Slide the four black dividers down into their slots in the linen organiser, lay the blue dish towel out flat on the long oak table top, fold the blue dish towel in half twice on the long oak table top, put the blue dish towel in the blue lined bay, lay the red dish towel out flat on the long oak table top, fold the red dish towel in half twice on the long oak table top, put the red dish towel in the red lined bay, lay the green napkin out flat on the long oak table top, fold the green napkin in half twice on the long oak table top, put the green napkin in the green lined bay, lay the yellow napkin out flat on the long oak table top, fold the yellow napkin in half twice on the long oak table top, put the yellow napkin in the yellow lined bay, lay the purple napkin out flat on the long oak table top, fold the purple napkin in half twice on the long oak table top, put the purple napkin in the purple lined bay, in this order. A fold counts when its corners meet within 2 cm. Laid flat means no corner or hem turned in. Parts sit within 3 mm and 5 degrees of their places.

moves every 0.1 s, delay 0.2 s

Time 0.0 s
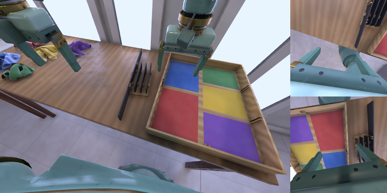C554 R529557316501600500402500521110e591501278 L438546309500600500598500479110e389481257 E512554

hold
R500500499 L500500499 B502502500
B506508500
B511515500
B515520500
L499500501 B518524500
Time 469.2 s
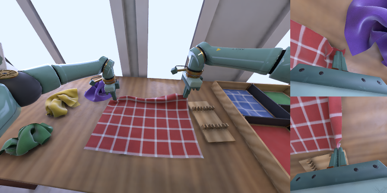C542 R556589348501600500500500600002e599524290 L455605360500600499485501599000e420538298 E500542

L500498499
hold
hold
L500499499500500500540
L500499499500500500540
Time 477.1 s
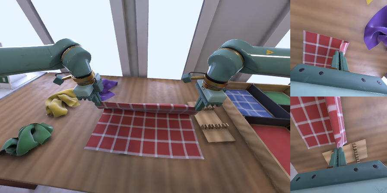C542 R558580317501600506504494600002e618519274 L450581324501600507507493600003e391521279 E500542

R498513478503500500500 L497514480503500500500
R498514479503500500500 L497515479503501500500
R499515480503500499500 L497516478503501500500
R499517480503500499500 L497517480504500500500
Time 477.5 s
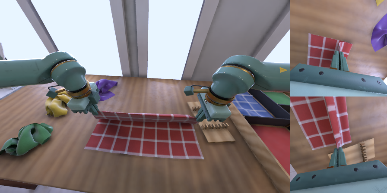C542 R557586307500599511505489599002e622522271 L449586315501599511508488599003e385524275 E500542

R498518481503500500500 L497518481504500500500
R498518482504500500500 L498519482504500500500
R499517484504500500500 L498519485503500500500
R499513488 L499515489502500500500
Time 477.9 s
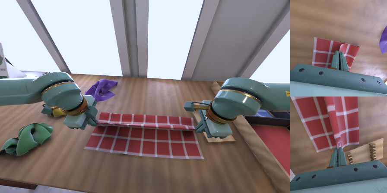C542 R556593299500599516505484599002e624526269 L448594307502598517508483598003e381528271 E500542

R500509493501500499500 L500509493502500500500
R500504496 L500504496
R500501498
hold
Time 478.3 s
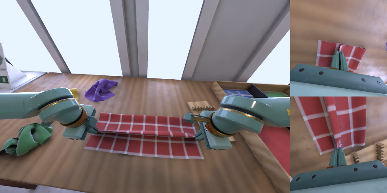C542 R556598295501598520505480598002e625529269 L447599302502598520508479598003e379532269 E500542

hold
R501500501
R501500502 L500499501 B498501499
R501500504 L500499503500499500500 B496502498
R501499505 L500499504 B495503498
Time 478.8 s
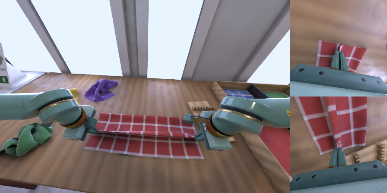C542 R556598295501598520504480598002e624529269 L447599302502598520508479598003e379532269 E500542

R501499508500499500500 L501500505 B493504497
R502499510e499496500 L501500507500499500500 B492504495
R502499511501499500500 L501499507 B490505495
R502499513501499500500 L501499508501499500500 B489506495
